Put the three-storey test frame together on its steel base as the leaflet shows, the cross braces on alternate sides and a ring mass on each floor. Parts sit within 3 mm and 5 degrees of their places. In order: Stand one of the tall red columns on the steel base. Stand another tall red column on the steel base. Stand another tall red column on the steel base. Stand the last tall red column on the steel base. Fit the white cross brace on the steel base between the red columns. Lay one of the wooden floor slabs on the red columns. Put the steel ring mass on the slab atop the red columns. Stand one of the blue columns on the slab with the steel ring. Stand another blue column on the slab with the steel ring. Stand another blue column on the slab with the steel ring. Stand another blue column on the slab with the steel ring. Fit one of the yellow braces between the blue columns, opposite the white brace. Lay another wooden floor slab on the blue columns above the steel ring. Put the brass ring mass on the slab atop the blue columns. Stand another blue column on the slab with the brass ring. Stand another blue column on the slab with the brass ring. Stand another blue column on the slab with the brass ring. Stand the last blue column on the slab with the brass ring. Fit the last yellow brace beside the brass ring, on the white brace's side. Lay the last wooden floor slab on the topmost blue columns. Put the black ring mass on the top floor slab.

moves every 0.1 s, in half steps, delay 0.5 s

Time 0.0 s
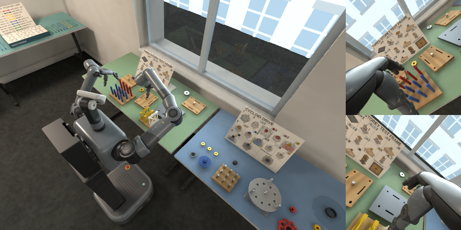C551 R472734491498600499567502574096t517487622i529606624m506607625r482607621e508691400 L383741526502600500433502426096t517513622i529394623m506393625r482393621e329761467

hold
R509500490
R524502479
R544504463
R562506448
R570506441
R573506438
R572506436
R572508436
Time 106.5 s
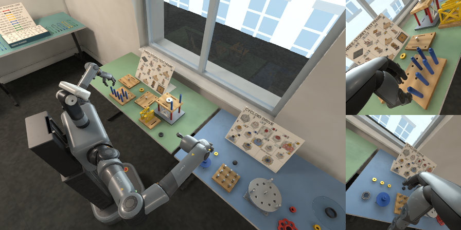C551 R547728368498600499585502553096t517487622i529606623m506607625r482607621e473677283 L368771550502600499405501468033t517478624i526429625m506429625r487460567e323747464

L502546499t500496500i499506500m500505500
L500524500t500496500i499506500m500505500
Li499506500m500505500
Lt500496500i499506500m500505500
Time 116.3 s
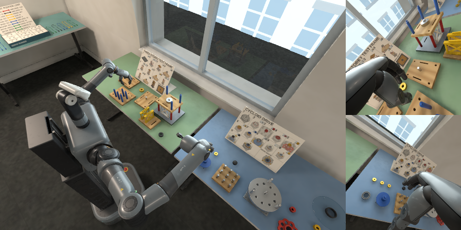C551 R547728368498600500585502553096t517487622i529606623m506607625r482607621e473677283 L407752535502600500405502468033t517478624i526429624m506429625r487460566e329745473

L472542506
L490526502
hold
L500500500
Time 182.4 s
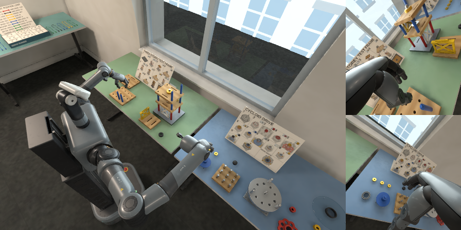C551 R547728368498600500585502553096t517487622i529606623m506607625r482607621e473677283 L400755526502600500404502471033t517478624i526428624m506428624r487460566e320743465

hold
hold
hold
L501526502499500498500t500497500i500502500m500502500
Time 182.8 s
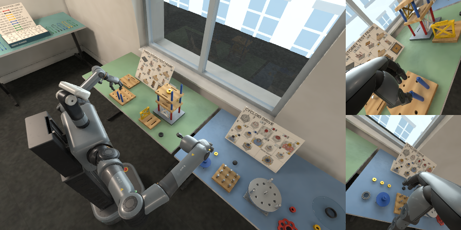C551 R547728368498600499585502553096t517487622i529606623m506607625r482607621e473677283 L386768532502600499405502468033t517478624i526428624m506428624r487460566e317746458

L503552501t500495500i500504500m500504500
L503556501t500495500
L502544499t500496500i500504500m500504500
L500524500t500496500i500504500m500504500
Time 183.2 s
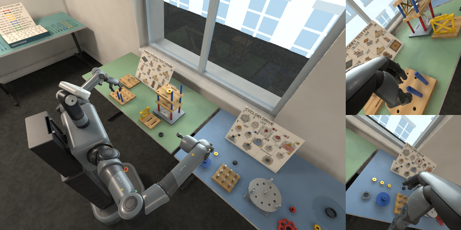C551 R547728368498600499585502553096t517487622i529606623m506607625r482607621e473677283 L385771533501600499405501468033t517478624i526428624m506428624r487460566e317746457

L500508500t500496500i500504500m500504500
Lt500496500i500504500m500504500
Lt500496500i500504500m500504500
Lt500496500i500504500m500504500
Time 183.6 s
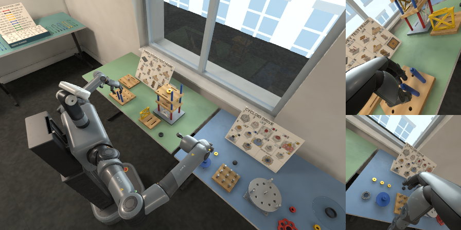C551 R547728368498600499585502553096t517487622i529606623m506607625r482607621e473677283 L386780533502600499405501468026t517474624i525431624m506432624r487460566e318748455

Lt500496500i500504500m500504500
Lt500496500i500504500m500504500
Lt500501500i500504500m500504500
Lt500497499i500501500m500501500
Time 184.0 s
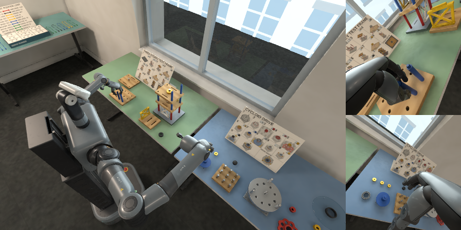C551 R547728368498600499585502553096t517487622i529606623m506607625r482607621e473677283 L386783533502600499405502468017t517470624i525436624m506436624r487460566e318749454

Lt500492498i500502499m500502499r500500499
L500498500t501485495i500503498m500503498r500500497
L497492499500502500500i500505498m500505497
L499484496t501487496i499507498m500506497r500500497
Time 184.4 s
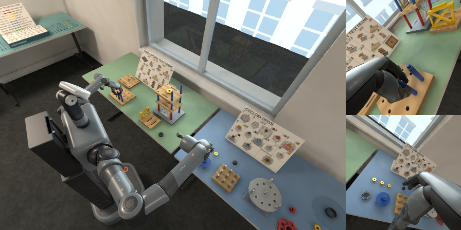C551 R547728368498600499585502553096t517487622i529606623m506607625r482607621e473677283 L386783533502600499405502468010t517467624i525440625m506440624r487460566e318749454

L503474497m500507497r500500497
L508462499t501489497
L523456498500502500500r500500497
L533456497
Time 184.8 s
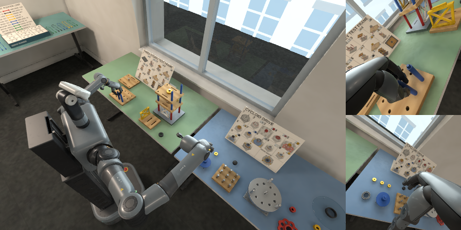C551 R547728368498600499585502553096t517487622i529606623m506607625r482607621e473677283 L386783533502600499405502468008t517465623i525440624m506441625r487460565e318749454

L522472496r500500497
hold
hold
Lt502488496r500499499
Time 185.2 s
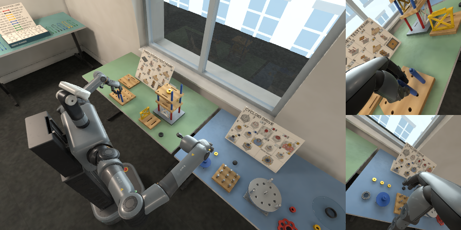C551 R547728368498600499585502553096t517487622i529606623m506607625r482607621e473677283 L386777533502600499405502469007t517465623i525441624m506441624r487460562e318748455

L504498501
L526486497500502500500
L549472493500504500500t501488496r500499499
L571458491500506500500
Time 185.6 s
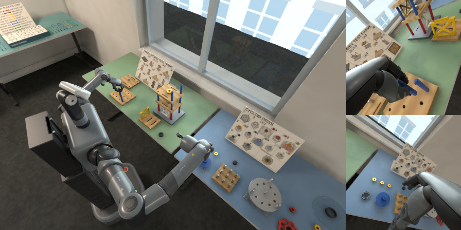C551 R547728368498600499585502553096t517487622i529606623m506607625r482607621e473677283 L391771532502600499405501469007t517465623i525441624m506441624r487460559e319747459

L585448493499506498500
L588444492499504498500
L587444488499504498500
L586444486501506497500
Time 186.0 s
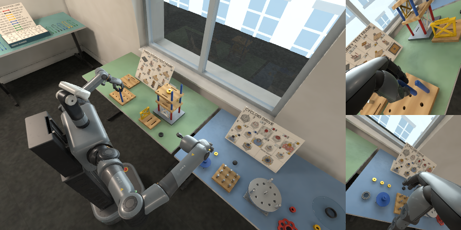C551 R547728368498600499585502553096t517487622i529606623m506607625r482607621e473677283 L393770532502600499405502470007t517465623i525441625m506441624r487459558e319747460

L586444486501506497500
L585446488499506498500
L586448490499506498500
L588446490499506498500
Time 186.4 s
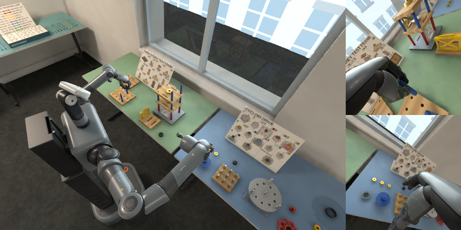C551 R547728368498600499585502553096t517487622i529606623m506607625r482607621e473677283 L410760530502600499404502474007t517465623i525441625m506441624r487458557e326744471

L588444490501506497500
L588444490501506497500
L588446490499506498500
L591446488499506498500
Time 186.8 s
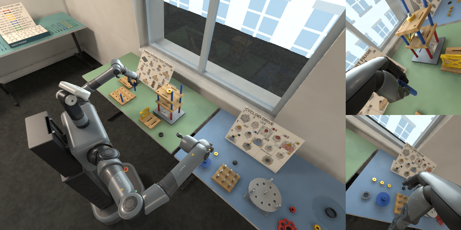C551 R547728368498600499585502553096t517487622i529606623m506607625r482607621e473677283 L429748527503600498402502478007t517465623i525441625m506441624r487458557e337738484

L594448490501506496500
L596450489501506496500
L595454487501506497500
L595454487501506497500
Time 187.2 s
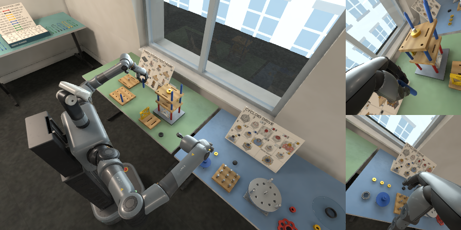C551 R547728368498600499585502553096t517487622i529606623m506607625r482607621e473677283 L449736525503600498402503482007t517465623i525441625m506441624r487458557e352729495

L594458490499506498500
L586476490499506498500
L574496493501506496500
L545516496
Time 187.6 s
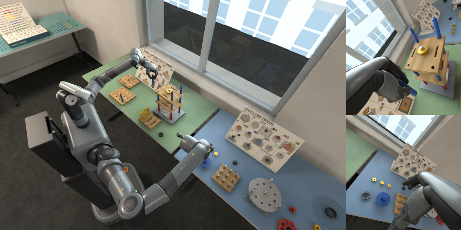C551 R547728368498600499585502553096t517487622i529606623m506607625r482607621e473677283 L469724523504600498401503487007t517464623i525441625m506441624r487458557e371721501

L516528498
L502524499
hold
hold
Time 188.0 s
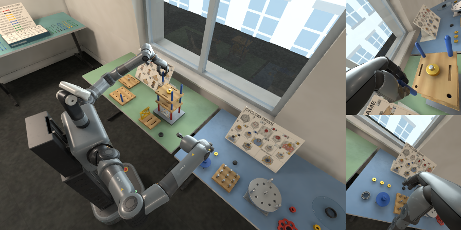C551 R547728368498600499585502553096t517487622i529606623m506607625r482607621e473677283 L489716521504600497400503491007t517464623i525441625m506441624r487458557e392714500

hold
hold
L500500500
L500502500
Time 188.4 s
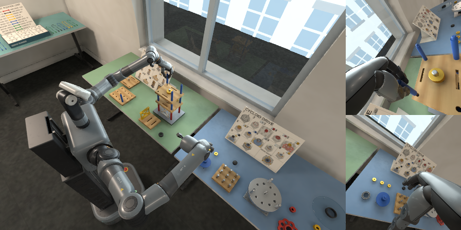C551 R547728368498600499585502553096t517487622i529606623m506607625r482607621e473677283 L495720521505600497400505493007t517464623i525441625m506441624r487458557e395715499

L500506500
L497510499
L497516499
L498518501
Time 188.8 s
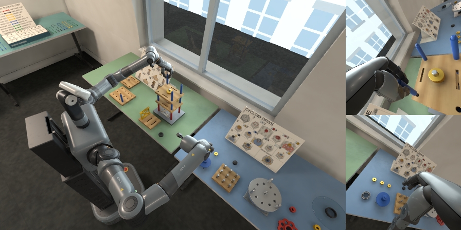C551 R547728368498600499585502553096t517487622i529606623m506607625r482607621e473677283 L495720520506600497400505493007t517464623i525441625m506441624r487458557e395716499

L500514500
L502508499
hold
L500502500
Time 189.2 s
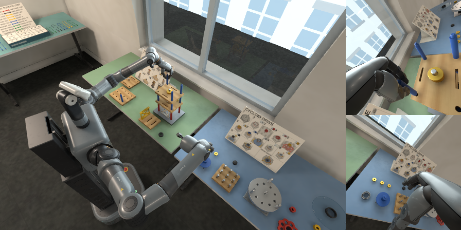C551 R547728368498600499585502553096t517487622i529606623m506607625r482607621e473677283 L495722520506600497400505493007t517464623i525441625m506441624r487458557e395716498

hold
hold
L500500500t500494498i500503499m500503499
Lt500501500i500501500m500501500
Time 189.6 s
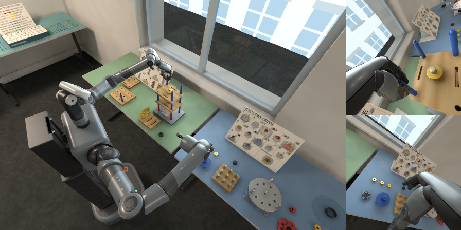C551 R547728368498600499585502553096t517487622i529606623m506607625r482607621e473677283 L495725520506600497400505493007t517464623i525441625m506441624r487458557e394718498

Li500499500m500499500
Lt500501500i500498500m500498500
Lt500501500i500497500m500497500
Lt500502500i500497500m500497500
Lt500510500i501491500m500490500r500501504
L500494500t500511500i501490500m500490500r500501505
L500474500i501492500r500500506
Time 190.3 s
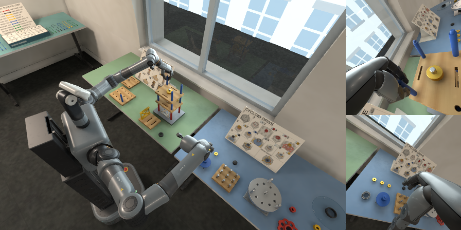C551 R547728368498600499585502553096t517487622i529606623m506607625r482607621e473677283 L495725520506600497400505493009t517466623i525441625m506441624r487458557e394718498

L496450501r500501506
L485430501r500501505
L469428503501500502500
L439460503
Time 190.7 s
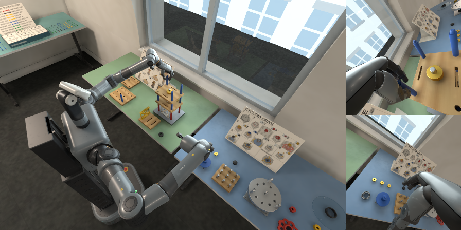C551 R547728368498600499585502553096t517487622i529606623m506607625r482607621e473677283 L495725520506600497400505493021t517471624i525434625m506434624r487459559e394718498

L412500504
L403530507
L405542509
L410550505499500503500
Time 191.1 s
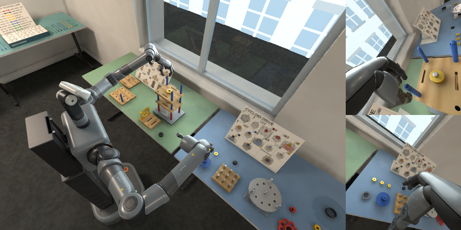C551 R547728368498600499585502553096t517487622i529606623m506607625r482607621e473677283 L493713521506600497400505493033t517478623i526428625m506428624r487460566e396713499

L412552504
L410552503
L408550503499502503500
L407552506
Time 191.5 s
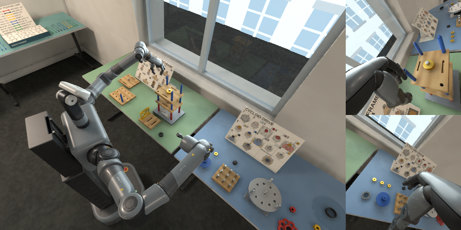C551 R547728368498600499585502553096t517487622i529606623m506607625r482607621e473677283 L474714522505600498400505492033t517478623i526428625m506428624r487460566e382716501

L407556506
L408556503499500504500
L407554502
L408554503
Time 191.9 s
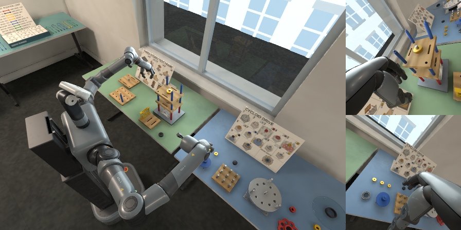C551 R547728368498600500585502553096t517487622i529606623m506607625r482607621e473677283 L455725523505600498400505492033t517478623i526428625m506428624r487460566e361723499

L410558503501502502500
L412562504
L414564503
L415564505499500504500
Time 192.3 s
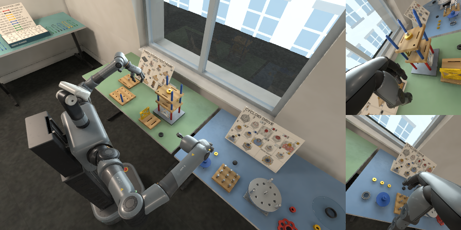C551 R547728368498600500585502553096t517487622i529606623m506607625r482607621e473677283 L435736524504600498400503493033t517478623i526428625m506428624r487460566e344731491

L417564506
L425564504
L437564502
L458556502
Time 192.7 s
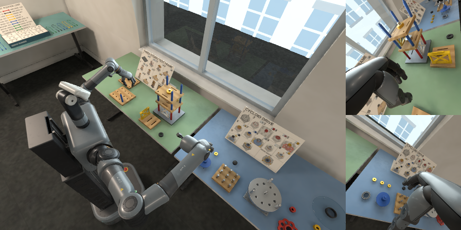C551 R547728368498600500585502553096t517487622i529606623m506607625r482607621e473677283 L415749524503600499400503494033t517478623i526428625m506428624r487460566e331740479

L478544499
L493524498
L498508501
hold
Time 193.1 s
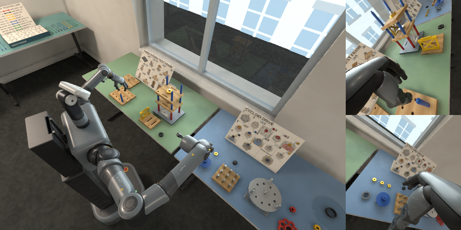C551 R547728368498600499585502553096t517487622i529606623m506607625r482607621e473677283 L398763525502600499400502494033t517478623i526428625m506428624r487460566e323746465

hold
L502530499t500497500i500503500m500502500
L502558499t500495500i500505500m500505500
L502560499
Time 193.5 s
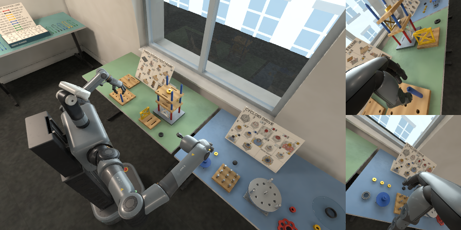C551 R547728368498600499585502553096t517487622i529606623m506607625r482607621e473677283 L394770525502600498400502494033t517478623i526428625m506428624r487460566e320748460

L503546501t500496500i500505500m500505500
L501526502t500496500i500505500m500505500
L500508500i500505500m500505500
Lt500496500i499505500m500505500
Lt500496500i499505500m500505500
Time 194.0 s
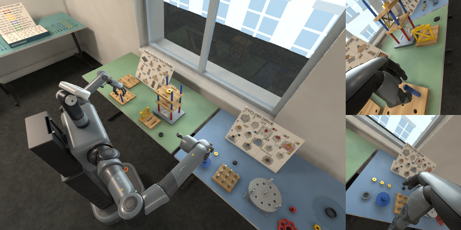C551 R547728368498600499585502553096t517487622i529606623m506607625r482607621e473677283 L394777525501600498400501494029t517476624i526430625m506430624r487460566e321749458

Lt500496500i499505500m500505500
Lt500496500i499506500m500505500
Lt499500500i499506500m500505500
Lt500497499i500502499m500501499
